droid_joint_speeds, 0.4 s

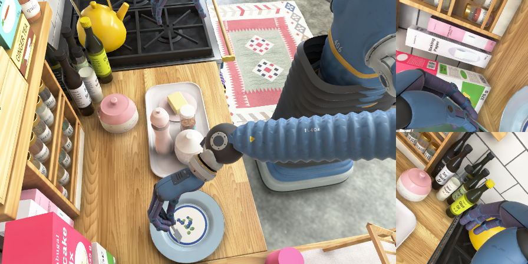R joints 110 25 -69 101 -111 103 -111, 718 5 1157, 0 0 -100, 100 0 0, 116, tips 15 -27 139, 23 111 142, 6 111 142, -11 111 137. L joints -20 133 16 100 62 -43 58, 824 585 1028, 18 45 -88, -97 -6 -23, 0, tips 13 -37 144, 23 -50 142, 6 -48 141, -10 -56 137. Torso joints 232. Camera 800 808 1730, -9 -54 -83, -99 16 1

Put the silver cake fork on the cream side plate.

[0.00, 0.00, 0.00, 0.00, 0.00, 0.00, 0.00, 0.00, 0.000, 0.000, 0.000, 0.000, 0.000, 0.000, 0.000, 0.000, 0.000, 0.000, 0.000, 0.000, -0.02, -0.01, 0.00, 0.00, -0.02, 0.01, 0.01, 0.99, 0.000, 0.000, 0.000, 0.000, 0.000, 0.000, 0.000, 0.000, 0.000, 0.000, 0.000, 0.000, 0.000]
